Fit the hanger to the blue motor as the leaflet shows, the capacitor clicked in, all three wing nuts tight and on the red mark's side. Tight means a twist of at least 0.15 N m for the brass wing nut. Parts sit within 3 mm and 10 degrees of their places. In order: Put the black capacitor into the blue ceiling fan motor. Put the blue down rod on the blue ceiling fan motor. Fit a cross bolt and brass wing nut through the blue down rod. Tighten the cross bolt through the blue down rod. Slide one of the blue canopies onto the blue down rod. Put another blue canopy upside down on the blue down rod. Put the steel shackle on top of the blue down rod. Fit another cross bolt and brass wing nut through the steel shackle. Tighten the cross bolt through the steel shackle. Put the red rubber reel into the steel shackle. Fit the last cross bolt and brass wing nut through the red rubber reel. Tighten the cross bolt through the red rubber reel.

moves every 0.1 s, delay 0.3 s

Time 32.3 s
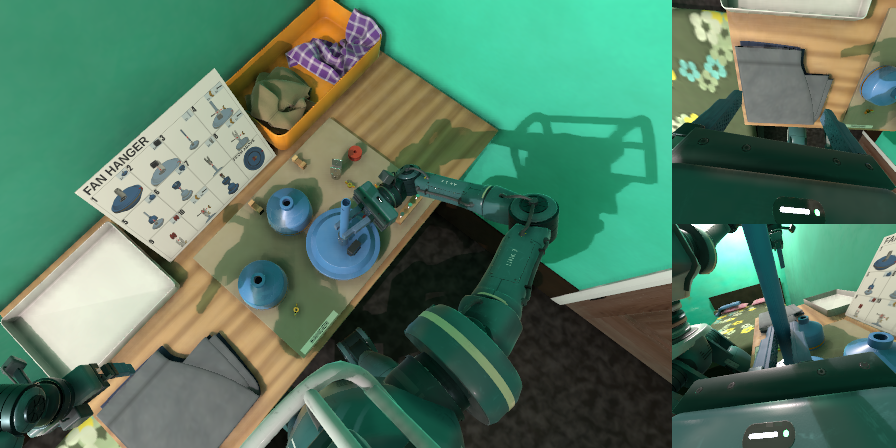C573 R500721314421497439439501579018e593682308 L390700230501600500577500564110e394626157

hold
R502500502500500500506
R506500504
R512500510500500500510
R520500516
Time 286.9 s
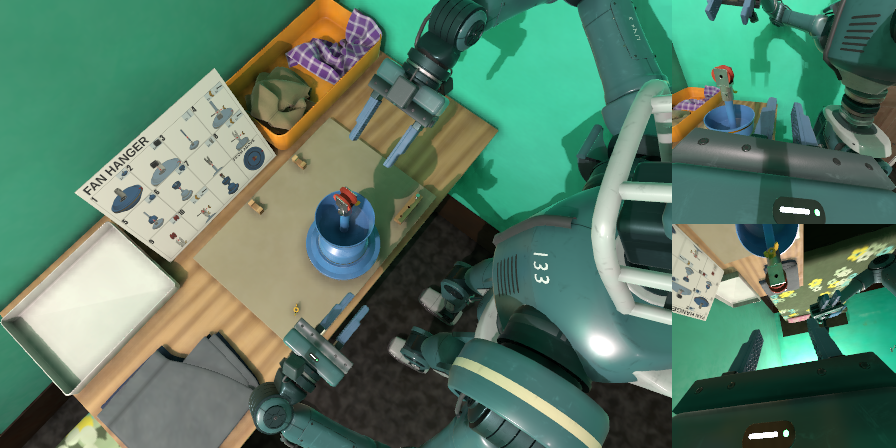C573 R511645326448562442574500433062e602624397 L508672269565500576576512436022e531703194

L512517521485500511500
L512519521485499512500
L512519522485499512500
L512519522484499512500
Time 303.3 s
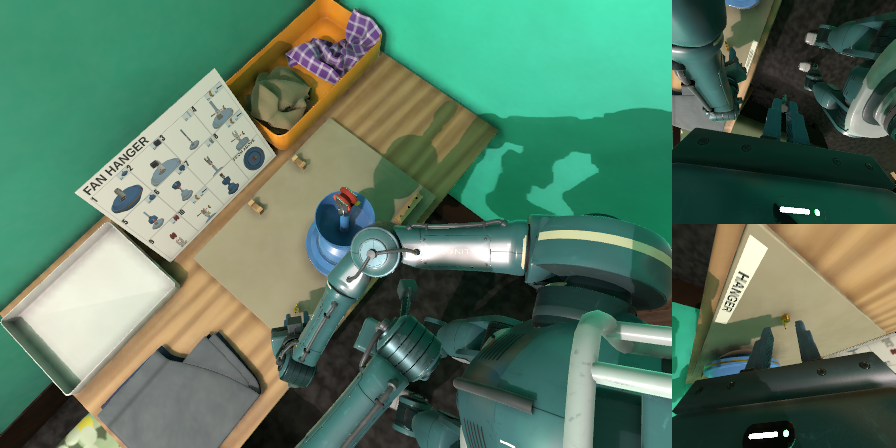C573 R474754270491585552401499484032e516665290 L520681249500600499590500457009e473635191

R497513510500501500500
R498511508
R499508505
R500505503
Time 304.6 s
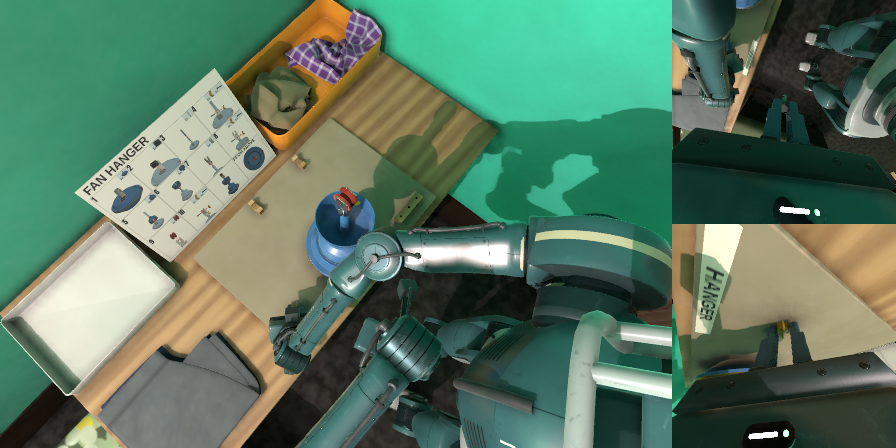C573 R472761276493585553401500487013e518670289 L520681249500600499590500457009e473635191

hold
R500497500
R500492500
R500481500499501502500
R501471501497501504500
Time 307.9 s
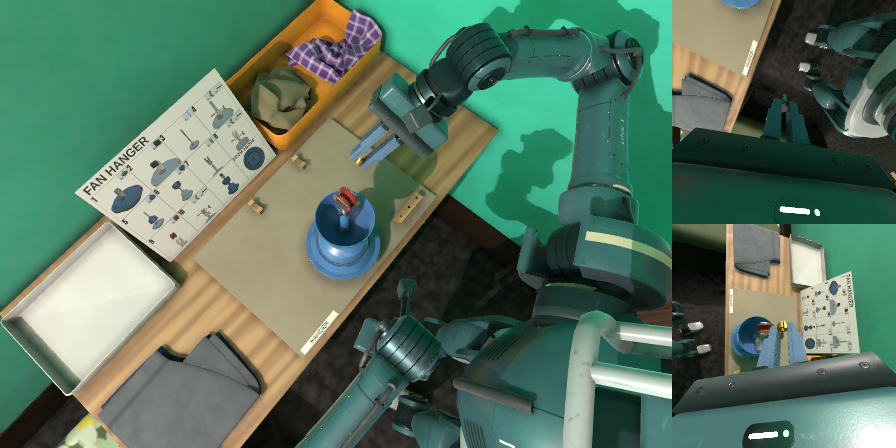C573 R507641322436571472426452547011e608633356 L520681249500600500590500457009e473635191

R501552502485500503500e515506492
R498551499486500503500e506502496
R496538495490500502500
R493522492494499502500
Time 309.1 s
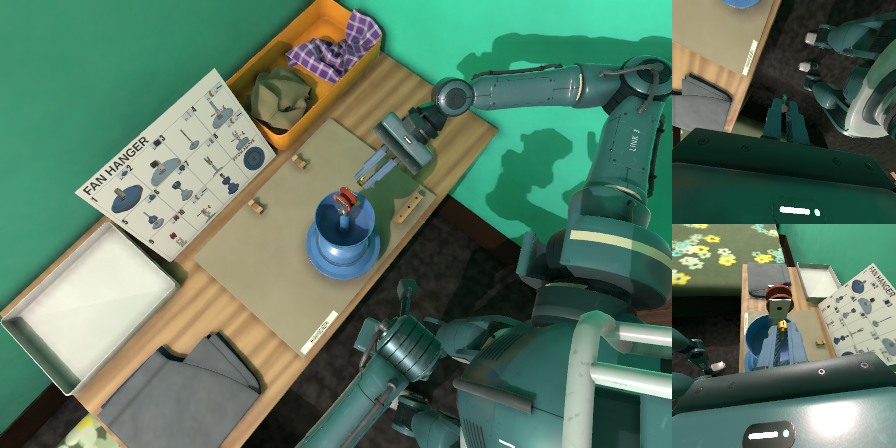C573 R509674325430550449430466563011e622639351 L520681249500600499590500457009e473635191

hold
L500495501501499499500
L500490502503497497500
L499481504507493494500
L499473506509491491500
L498467507510490489500
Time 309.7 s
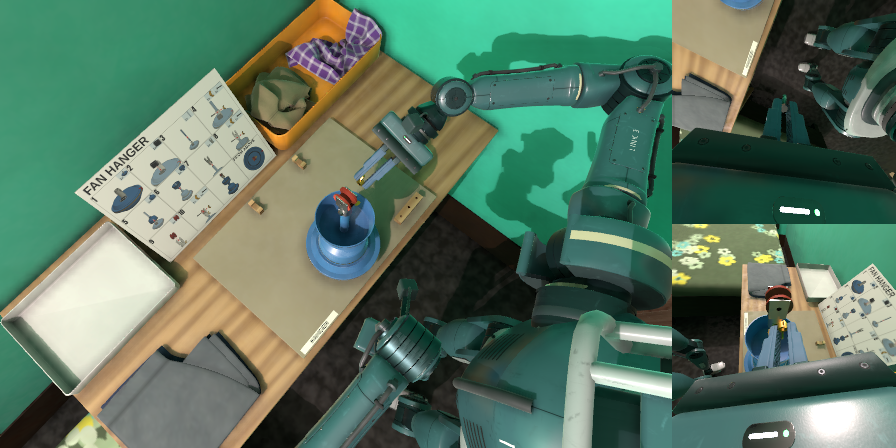C573 R509674325430550449430466563011e622639351 L520680249501600500591499458009e473635191

L496465508510489488500
L494464510510489487500
L493464511509489487500
L491465512508488487500
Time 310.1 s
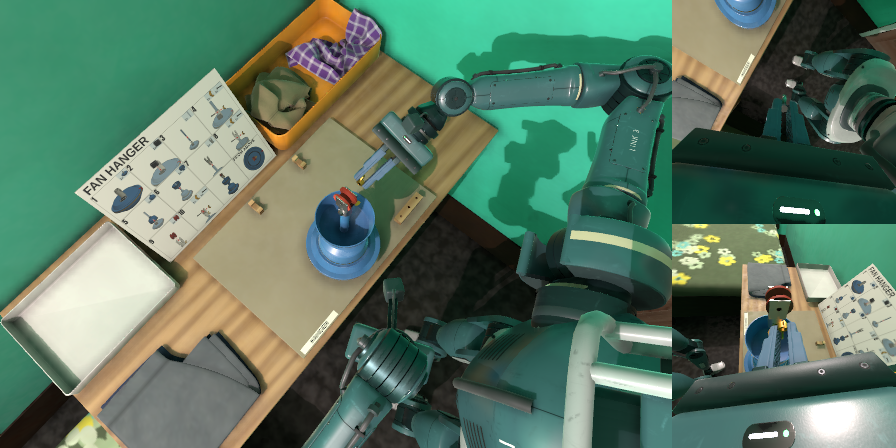C573 R509674325430550449430466563011e622639351 L519668252513598514595491470009e472634185

L489466513508488487500
L486466515508489486500
L484469517507490486500
L480472520507489485500
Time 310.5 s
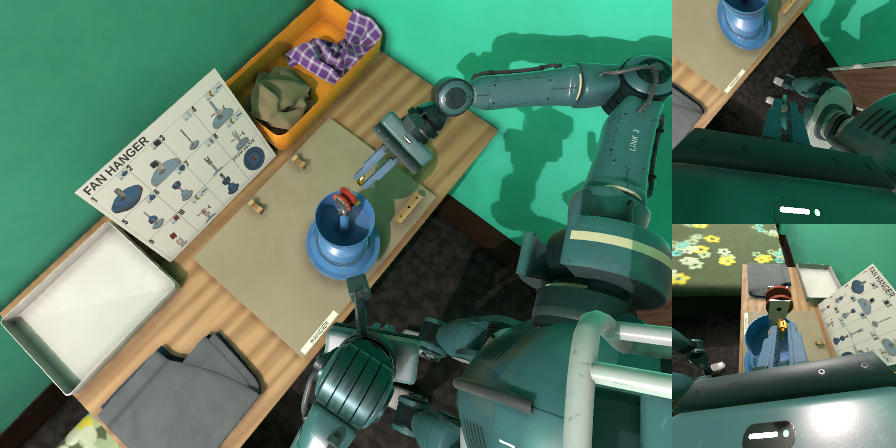C573 R509674325430550449430466563011e622639351 L516655256526593527596478482009e471634179

L478475522506489485500
L475481524506490485500
L474488526506490484500
L474497528505491484500
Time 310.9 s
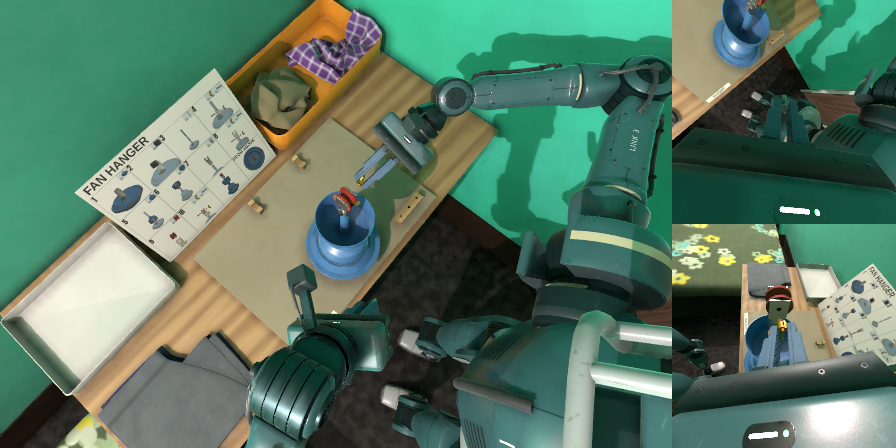C573 R509674325430550449430466563011e622639351 L508640264540581543590457496009e471634178

L474504528504491483500
L478512528504492483500
L481518526504492483500e503523507
L484523525504492483500
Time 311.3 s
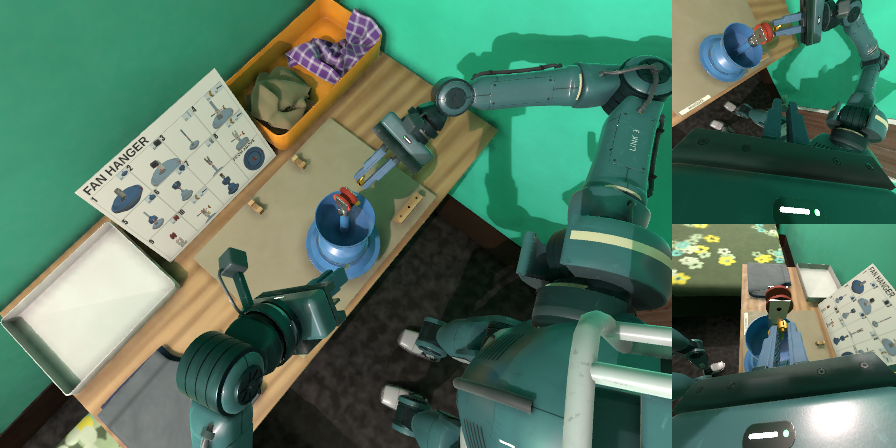C573 R509674325430550449430466563011e622639351 L497636275551566554578437503009e471639181

L487526523504493483500
L491528521504494482500
L493529519504495482500
L496530518504495482500
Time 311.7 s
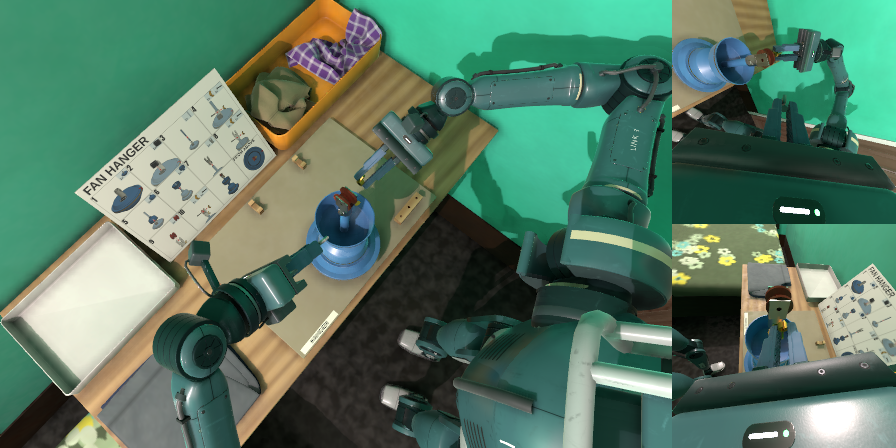C573 R509674325430550449430466563011e622639351 L489644286559549564559420508009e473648185

L498530517504496482500
L499529515504497482500
L500530514504497481500
L502528513504498482500
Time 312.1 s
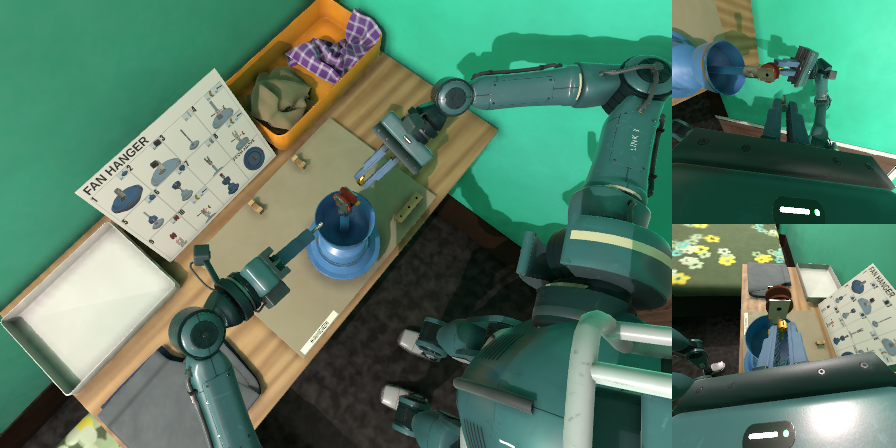C573 R509674325430550449430466563011e622639351 L487657294565529570535407506009e477662189

L504526512504499483500
L506518512502499488500
L508511512501499493500e507507508
L508504510
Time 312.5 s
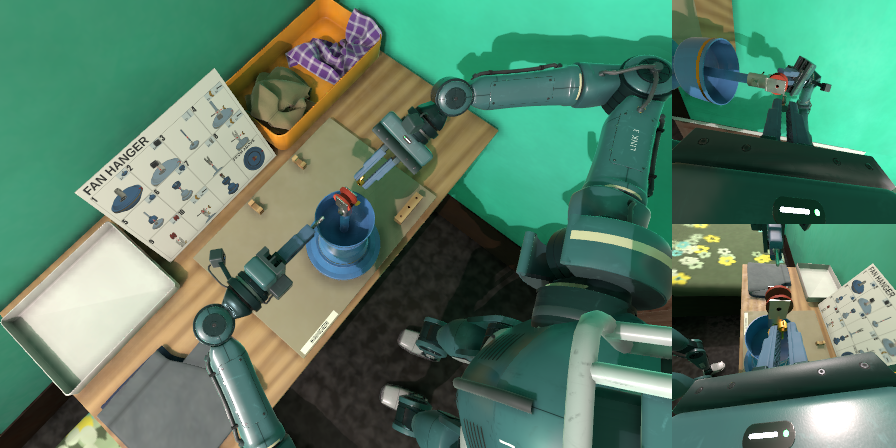C573 R509674325430550449430466563011e622639351 L487669300567507574509400501009e484675193

L507502508
L505500505500500500500
L503500503
hold
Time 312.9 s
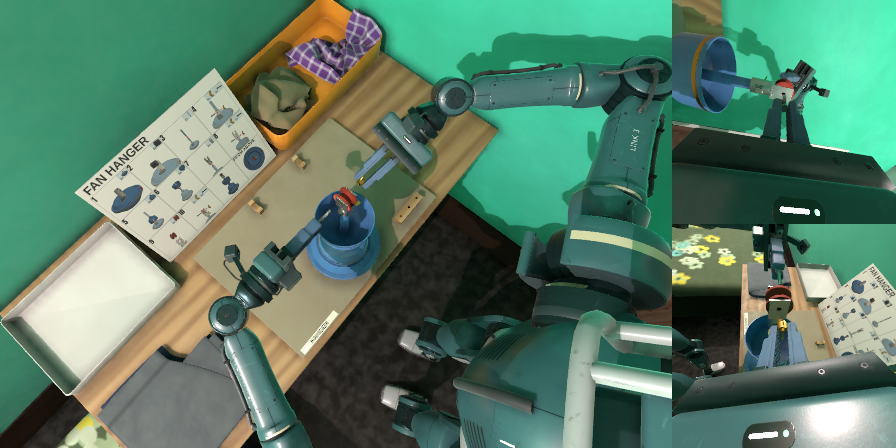C573 R509674325430550449430466563011e622639351 L490673304567500574500400500009e488679197

hold
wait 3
L504500499
L508500499
L508500500
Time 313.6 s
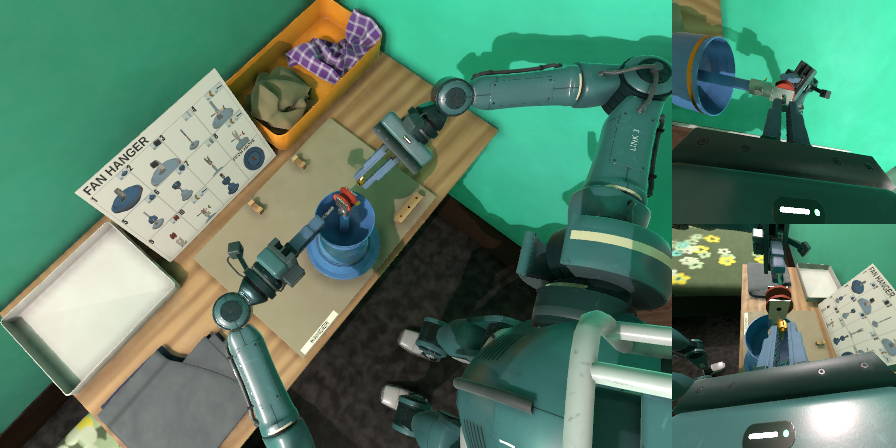C573 R509674325430550449430466563011e622639351 L491673305567500574500400500009e489680198

L505499502
L502500502
hold
hold
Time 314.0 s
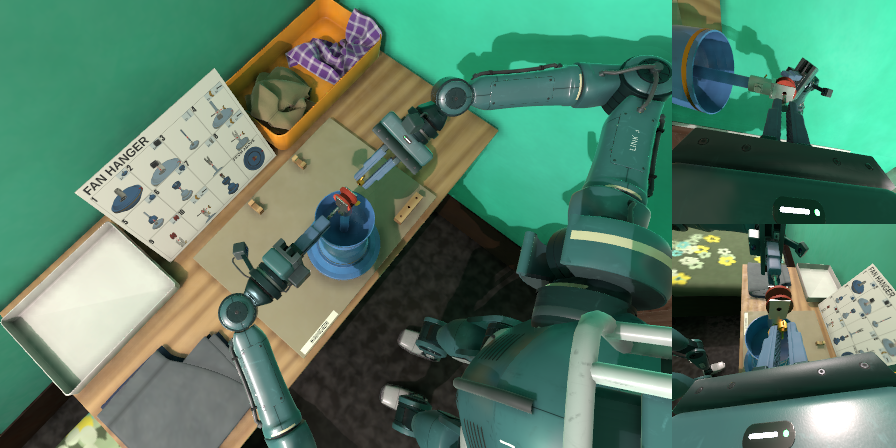C573 R509674325430550449430466563011e622639351 L494673305567500574500400500009e489681197

L501500500
hold
hold
hold
L501499502
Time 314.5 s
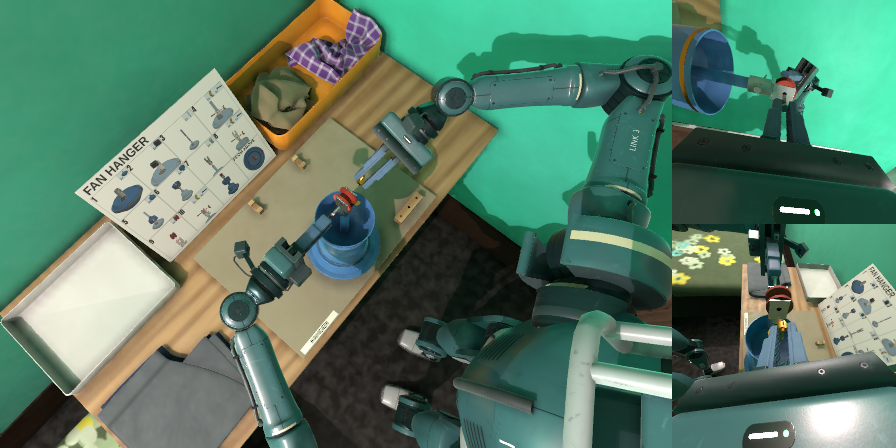C573 R509674325430550449430466563011e622639351 L494673306567500574500400500009e489681198

L502499503500501500500
L503500504
L503500504
L503500504
L503500503
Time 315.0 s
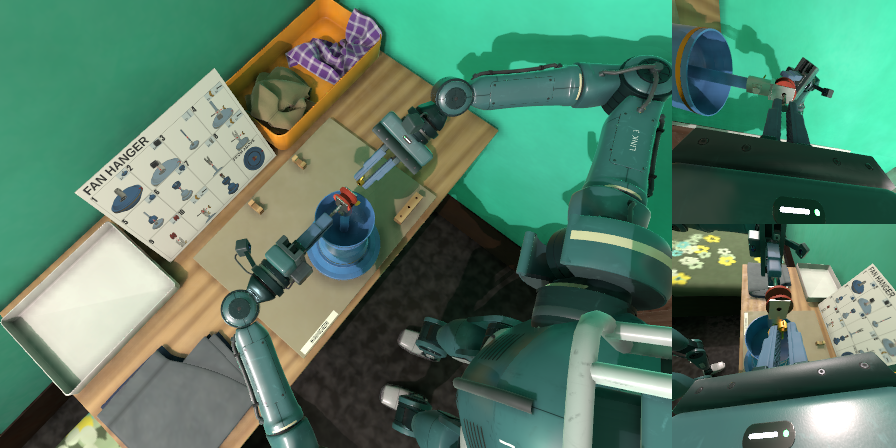C573 R509674325430550449430466563011e622639351 L495672306568500574500400500009e489681198

hold
hold
hold
hold
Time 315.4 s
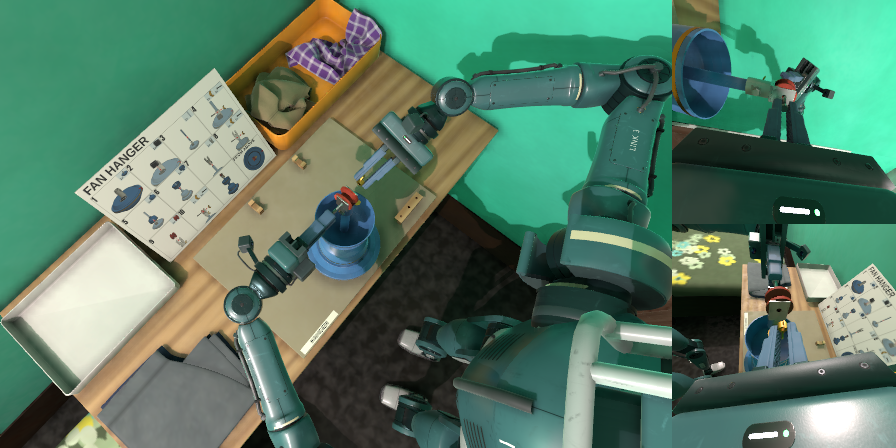C573 R509674325430550449430466563011e622639351 L496673308568500574500400500009e490681200

hold
L503500504
L506500507
L507500508
L506500507
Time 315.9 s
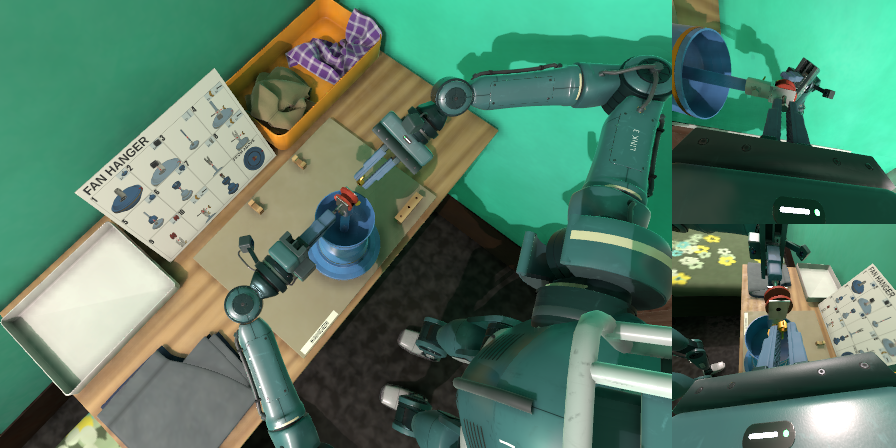C573 R509674325430550449430466563011e622639351 L496673308568500574500400500009e490681200

L506500507
L506500506
hold
L501500501
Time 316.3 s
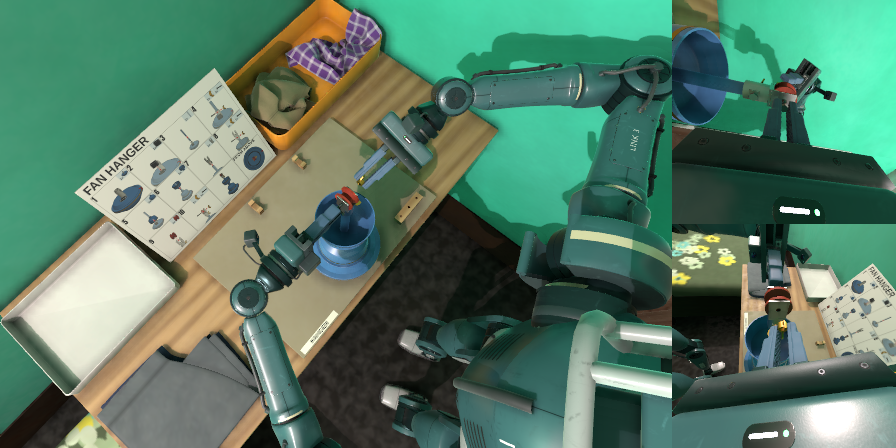C573 R509674325430550449430466563011e622639351 L499673311568500574500400500009e491681202

hold
hold
hold
hold
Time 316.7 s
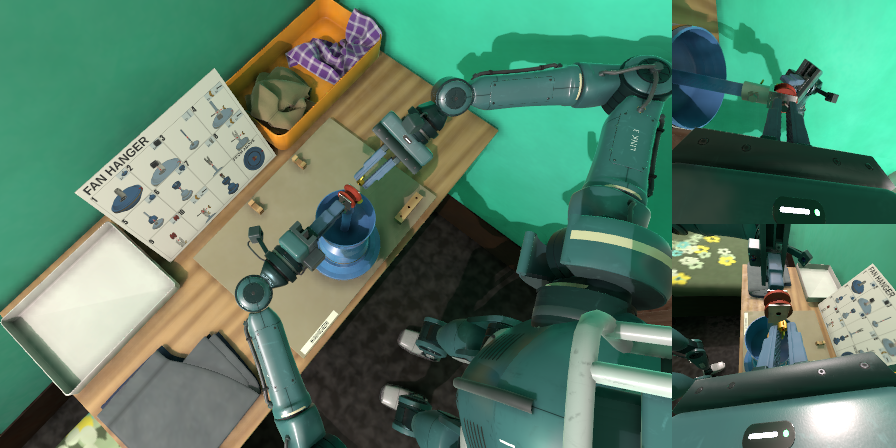C573 R509674325430550449430466563011e622639351 L500673312568500574500400500009e492681203

hold
L500499500
hold
L500499501
hold
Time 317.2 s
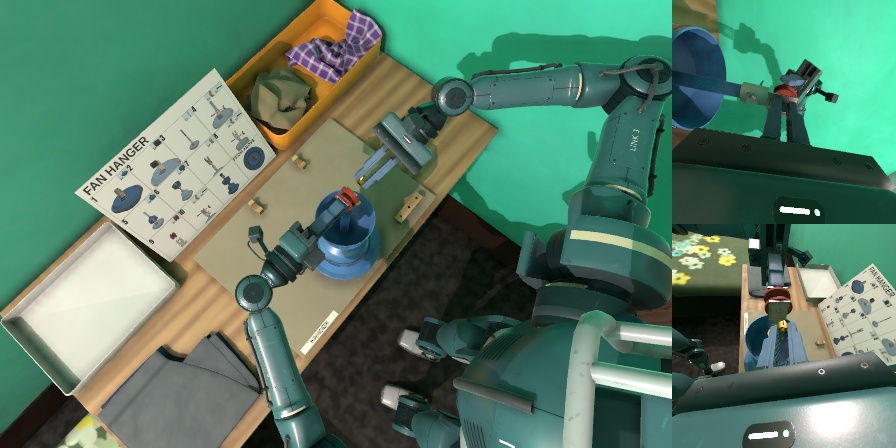C573 R509674325430550449430466563011e622639351 L500673312568500574500400500009e492681203

L500500501
hold
L500501500
hold
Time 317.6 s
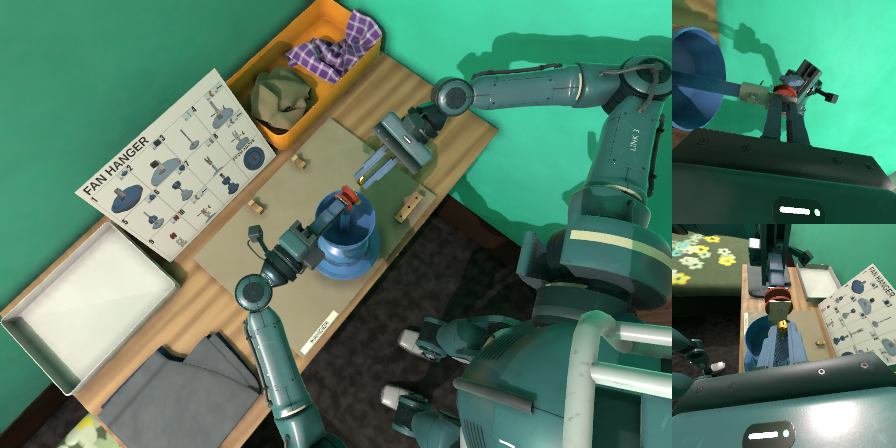C573 R509674325430550449430466563011e622639351 L500672313568500574500400500009e492680203

L500501499
L500501499
L501501499
L501500499
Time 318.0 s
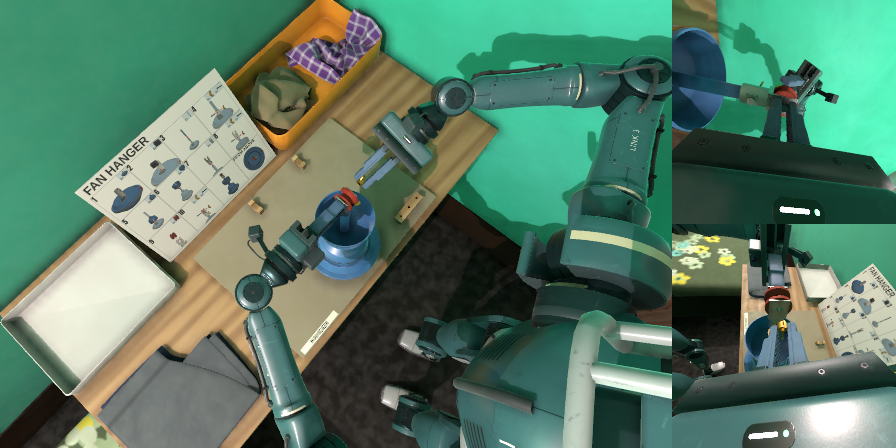C573 R509674325430550449430466563011e622639351 L500673313568500574500400500009e492680204

hold
L500499500
hold
L500498500
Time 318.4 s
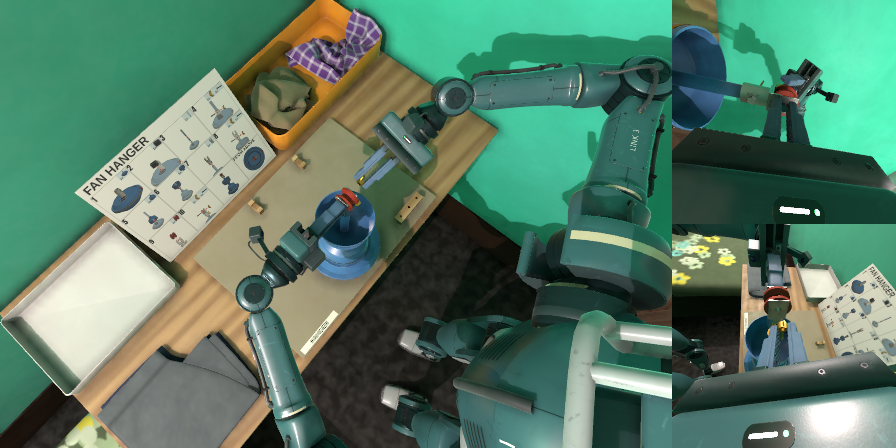C573 R509674325430550449430466563011e622639351 L501673312568500574500400500009e492681203

hold
hold
L500500501
hold
L500500500
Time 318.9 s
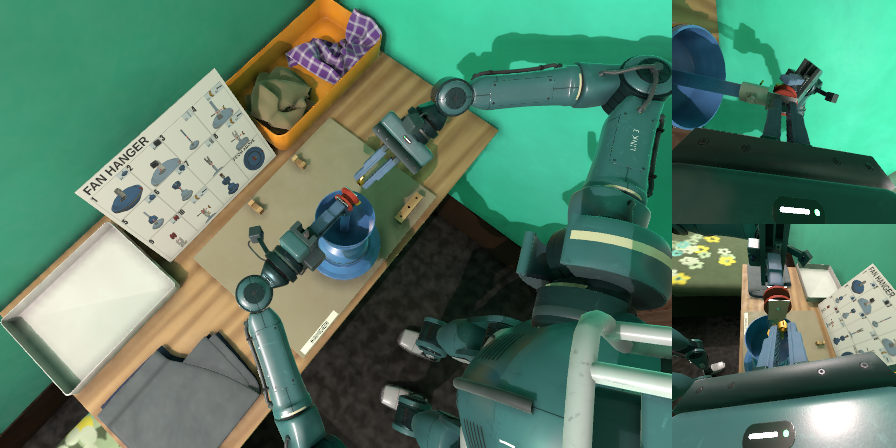C573 R509674325430550449430466563011e622639351 L501672312568500574500400500009e492681203

hold
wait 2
R498500496500501500500 L501500501
R497500492500502500500 L501500502
R496500491500502500500
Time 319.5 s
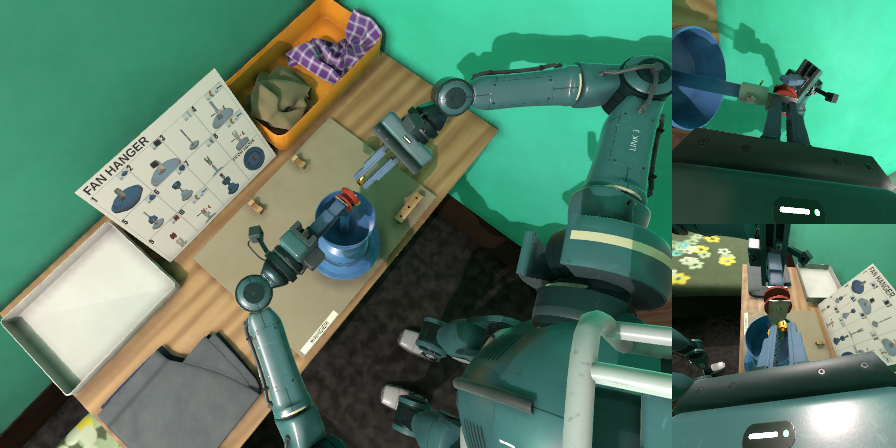C573 R509674325430550449430466563011e622639351 L501672312568500574500400500009e492681203

R497500494
R498500497
hold
hold
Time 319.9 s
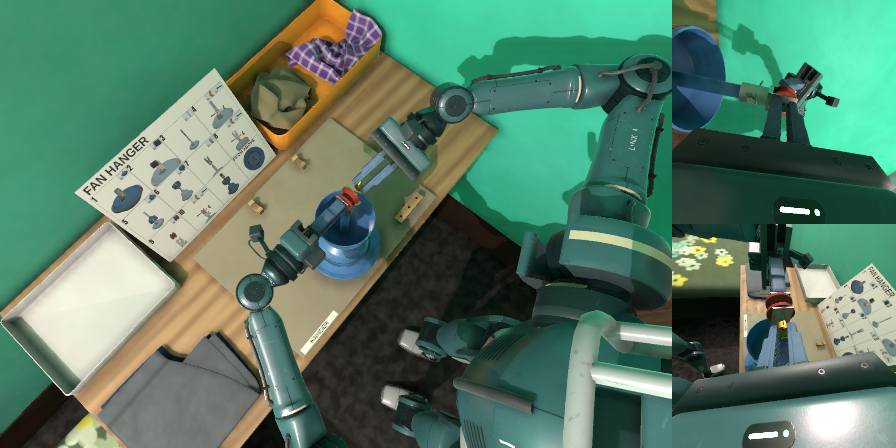C573 R508674323429550450431466564011e622639351 L501672313568500574500400500009e492681204

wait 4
R499500499501501500500
R498500499
R497500498500501500500
R497500498
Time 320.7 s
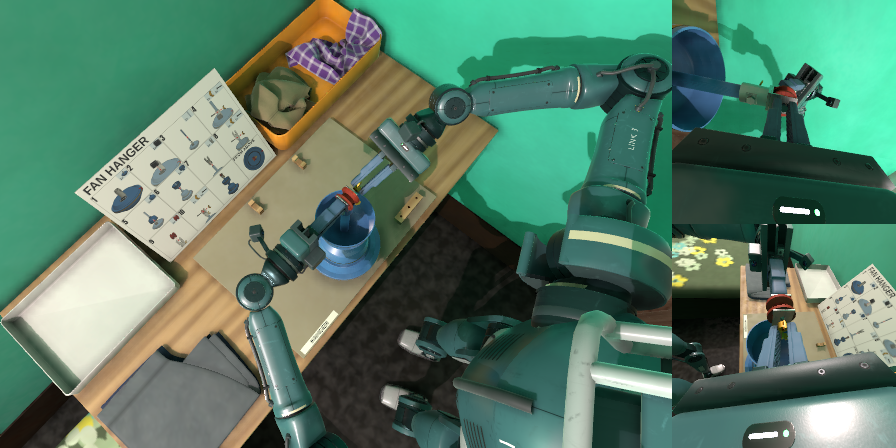C573 R507674322429550450431466564011e621639352 L501672313568500574500400500009e492681204

R497500497
R498500497
hold
hold
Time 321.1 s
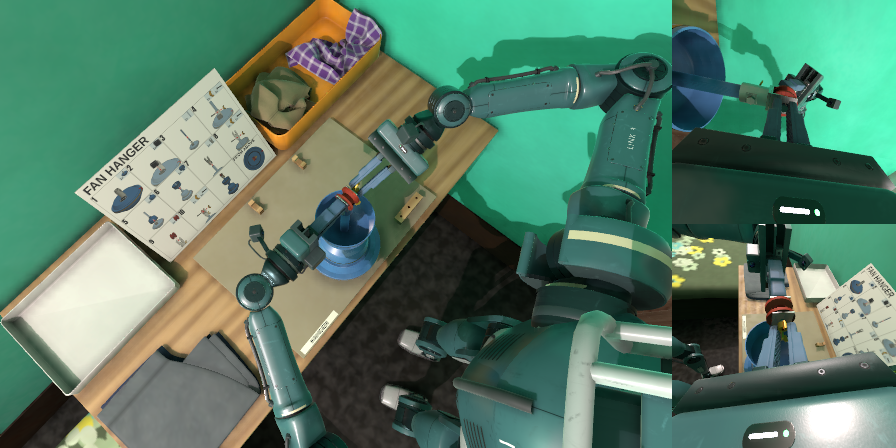C573 R507674322428550452432466565011e620639352 L501672313568500574500400500009e492681204

hold
R499500500 L501500500515500517500
L501500500531500533500e504504502
L501500500538500540500
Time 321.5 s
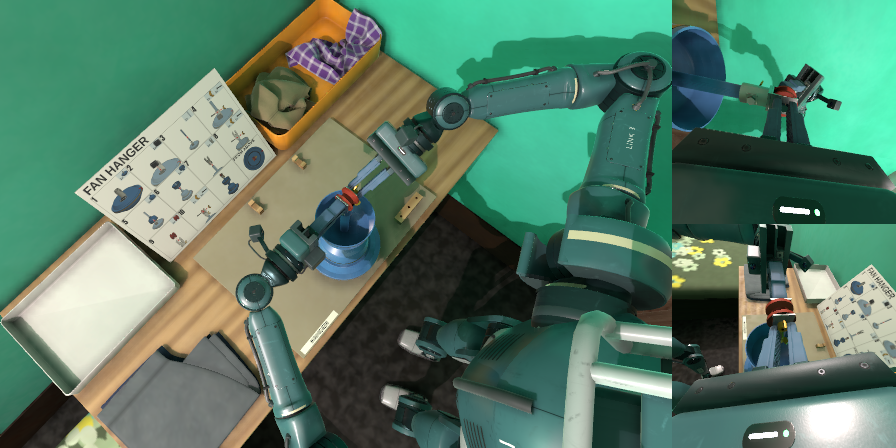C573 R506674321428550451432466565011e620639352 L501673313568500574500400500009e492681204

L501500501538501541500
L501499501538501541500
L501499500538500542500
L501500500538500541500e505505502
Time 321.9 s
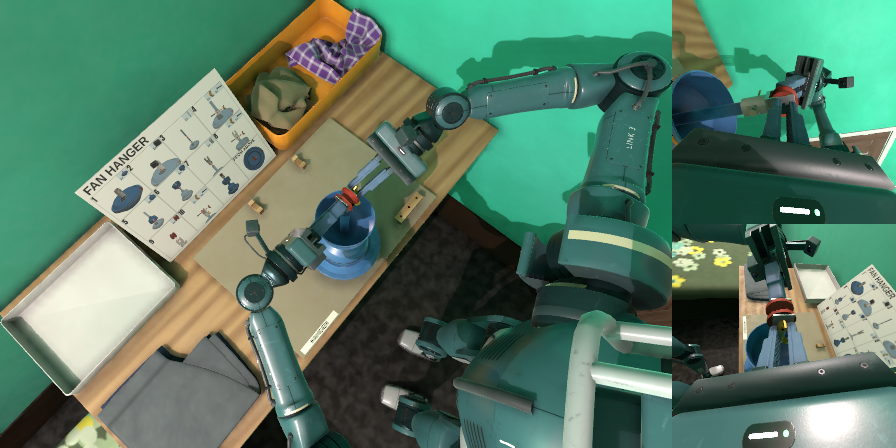C573 R506674321428550451432466565011e619639352 L501673313567499574536413466009e493682204

L501500500539501542500
L501499500539501542500
R499500500 L502499500539501541500
L502499500539501541500e505503503
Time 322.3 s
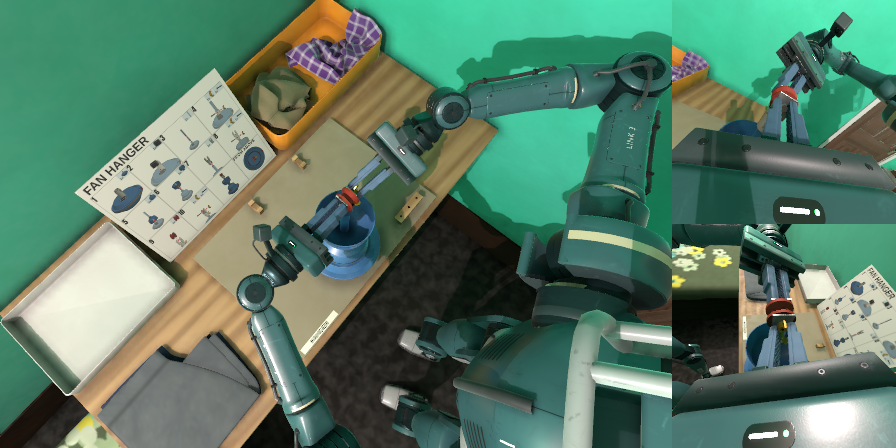C573 R506674321428550451432466565011e620639352 L501673313567500574572475435009e496684206

L502500500539501541500
L502500500538501541500
L502500500536501539500
L502500500523501525500
